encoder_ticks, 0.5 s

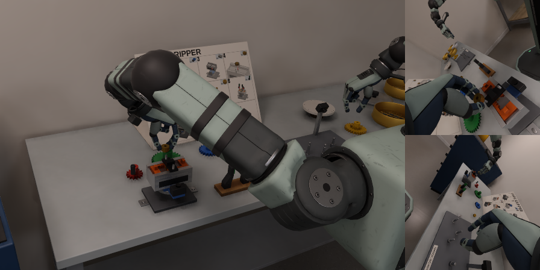R joints 160 64 27 112 45 -38 -100, 431 -281 1018, 0 -1 -100, 42 91 -1, 10, tips 12 23 104, 12 56 105, 5 37 62, -8 34 55. L joints 131 36 17 78 0 -66 -102, 521 266 969, -5 -2 -100, 1 100 -2, 15, tips 13 -26 104, 20 -54 105, 5 -52 105, -8 -36 47. Torso joints 693. Base. Camera -292 611 1520, 75 -42 -51, -46 -89 6
3869,2774,2361,3317,2561,1614,911,10,12,23,104,12,56,105,5,37,62,-8,34,55,3542,2462,2244,2935,2046,1296,887,15,13,-26,104,20,-54,105,5,-52,105,-8,-36,47,693,0,0,2048

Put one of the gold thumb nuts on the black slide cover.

3868,2774,2361,3317,2561,1614,911,10,12,23,104,12,55,105,5,37,62,-8,34,56,3536,2472,2247,2946,2036,1320,879,0,14,-35,101,19,-49,103,5,-48,103,-8,-36,47,693,0,0,2048
